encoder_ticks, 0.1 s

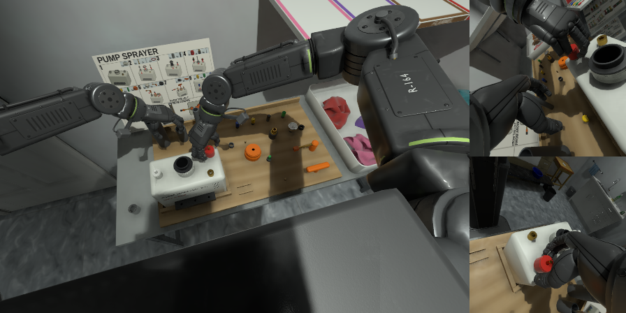R joints 92 27 -113 101 113 -51 -59, 418 -22 190, 7 -13 -99, -48 86 -15, 41, tips 13 12 105, 20 66 105, 6 66 105, -8 34 55, -18 33 50. L joints 83 42 -102 94 106 -42 -39, 511 87 192, 0 0 -100, -18 98 0, 49, tips 12 -8 104, 20 -69 105, 5 -70 105, -8 -34 55, -18 -33 50. Torso joints 851. Base. Head -15 61. Camera 118 -18 682, 46 -13 -88, -26 -97 0
3096,2358,766,3196,3337,1473,1379,41,13,12,105,20,66,105,6,66,105,-8,34,55,-18,33,50,2990,2524,890,3121,3255,1571,1609,49,12,-8,104,20,-69,105,5,-70,105,-8,-34,55,-18,-33,50,851,0,0,2048,1876,2744

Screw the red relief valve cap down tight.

3067,2276,799,3086,3410,1259,983,41,13,12,105,20,67,105,6,66,105,-9,34,56,-17,33,50,2989,2525,890,3120,3255,1572,1608,49,12,-8,104,20,-70,105,5,-70,105,-9,-34,55,-17,-33,49,851,0,0,2048,1876,2744
